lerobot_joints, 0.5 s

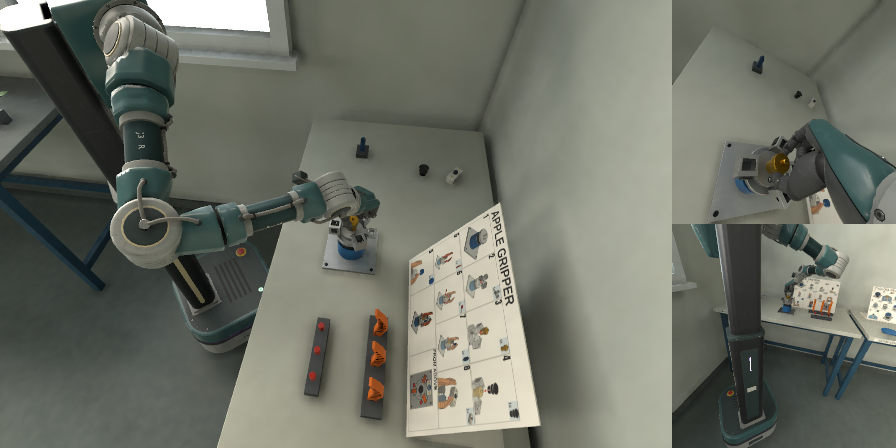R joints -46 58 36 106 86 -51 -37, 351 -449 935, -1 0 -100, 91 41 -1, 12, tips 13 27 124, 15 65 125, 6 44 66, -10 40 59, -21 40 53. Torso joints 814. Base. Camera 26 -913 1653, 31 53 -79, 86 -52 -1
{"j1.pos": -46.2, "j2.pos": 58.1, "j3.pos": 35.7, "j4.pos": 105.7, "j5.pos": 85.8, "j6.pos": -51.0, "j7.pos": -36.6, "grip.pos": 13, "thumb_x.pos": 12.6, "thumb_y.pos": 26.9, "thumb_z.pos": 123.8, "index_x.pos": 15.2, "index_y.pos": 65.1, "index_z.pos": 124.6, "middle_x.pos": 6.1, "middle_y.pos": 43.6, "middle_z.pos": 66.4, "ring_x.pos": -9.7, "ring_y.pos": 40.0, "ring_z.pos": 59.0, "little_x.pos": -20.8, "little_y.pos": 40.4, "little_z.pos": 53.4, "t1.pos": 814.2, "forward.pos": 0.0, "left.pos": 0.0, "turn_left.pos": 0.0}

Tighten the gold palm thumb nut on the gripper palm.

{"j1.pos": -29.9, "j2.pos": 36.1, "j3.pos": 29.9, "j4.pos": 122.6, "j5.pos": 24.9, "j6.pos": -72.0, "j7.pos": 33.4, "grip.pos": 0, "thumb_x.pos": 18.8, "thumb_y.pos": 47.3, "thumb_z.pos": 117.9, "index_x.pos": 18.1, "index_y.pos": 47.1, "index_z.pos": 118.6, "middle_x.pos": 6.0, "middle_y.pos": 44.1, "middle_z.pos": 63.7, "ring_x.pos": -9.7, "ring_y.pos": 41.3, "ring_z.pos": 56.6, "little_x.pos": -21.1, "little_y.pos": 41.1, "little_z.pos": 51.7, "t1.pos": 815.2, "forward.pos": -0.1, "left.pos": 0.0, "turn_left.pos": 0.0}
